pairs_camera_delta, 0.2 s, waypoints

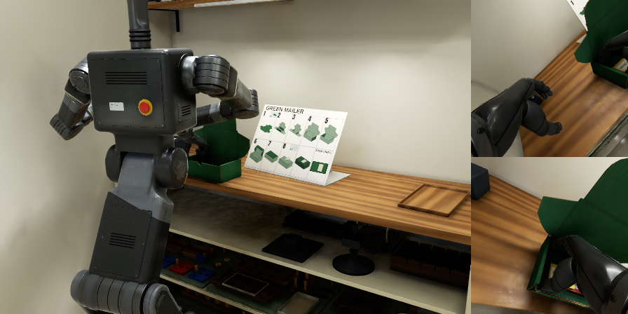R -176 10 1935, -9 91 41, 73 -22 65, 57, tips 15 11 124, 24 83 126, 6 83 126, -10 40 66, -21 40 59. L -366 -119 2036, 16 96 25, -79 27 -55, 62, tips 15 -8 125, 24 -86 126, 6 -86 125, -10 -41 66, -21 -39 60. Base. Camera 1367, -3 -97 -25

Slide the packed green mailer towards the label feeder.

R: position x=+1 y=-1 z=+0 rotation rx=-0.7 ry=+0.3 rz=-0.6 grip=+1 thumb thumb_x=+0 thumb_y=+0 thumb_z=+0 index index_x=+0 index_y=+0 index_z=-1 middle middle_x=+0 middle_y=+0 middle_z=+0 ring ring_x=+0 ring_y=+0 ring_z=+0 little little_x=+1 little_y=+0 little_z=-2 | L: position x=+0 y=+0 z=+0 grip=-1 thumb thumb_x=+0 thumb_y=+0 thumb_z=+0 index index_x=+0 index_y=+1 index_z=+0 middle middle_x=+0 middle_y=+0 middle_z=+0 little little_x=+0 little_y=+0 little_z=-2 | base forward=+6 left=+26 turn_left=+0.0
